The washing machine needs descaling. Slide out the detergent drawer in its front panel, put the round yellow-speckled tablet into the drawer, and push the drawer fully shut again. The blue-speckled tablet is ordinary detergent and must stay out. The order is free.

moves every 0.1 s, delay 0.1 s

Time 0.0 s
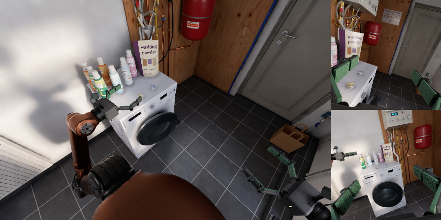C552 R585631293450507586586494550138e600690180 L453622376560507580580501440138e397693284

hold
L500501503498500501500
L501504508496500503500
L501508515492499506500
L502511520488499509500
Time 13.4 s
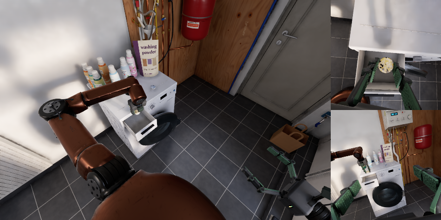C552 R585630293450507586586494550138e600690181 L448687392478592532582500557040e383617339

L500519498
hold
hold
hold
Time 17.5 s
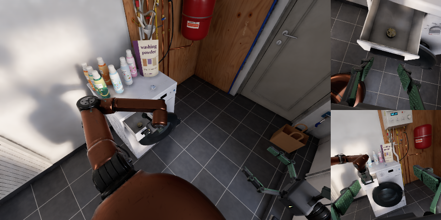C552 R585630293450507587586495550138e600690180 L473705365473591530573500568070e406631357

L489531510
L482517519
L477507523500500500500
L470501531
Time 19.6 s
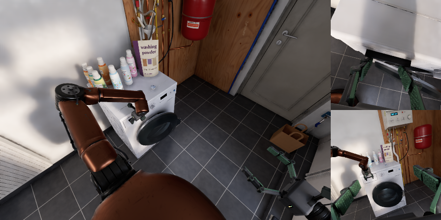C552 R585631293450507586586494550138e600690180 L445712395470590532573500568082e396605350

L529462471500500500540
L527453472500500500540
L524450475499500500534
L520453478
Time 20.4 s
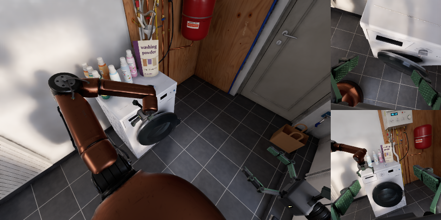C552 R585631293450507586586494550138e600690180 L459687380470590532573500568138e400591350

hold
hold
hold
hold
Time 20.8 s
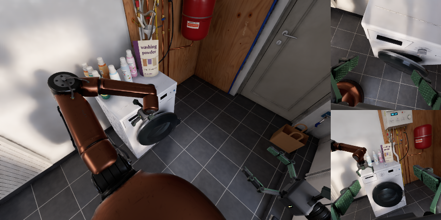C552 R585631293450507586586494550138e600690180 L460686379470590532573500568138e400591350

hold
hold
hold
hold
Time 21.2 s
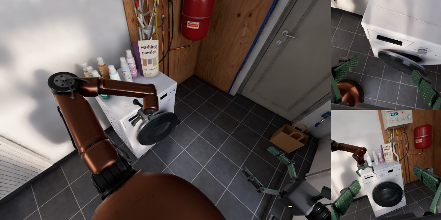C552 R585631293450507586586494550138e600690180 L460686379470590532573500568138e400591350

hold
hold
hold
hold
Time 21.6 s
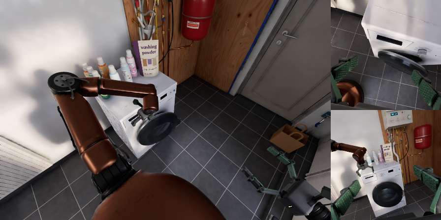C552 R585631293450507586586494550138e600690180 L460686379470590532573500568138e400591350

done
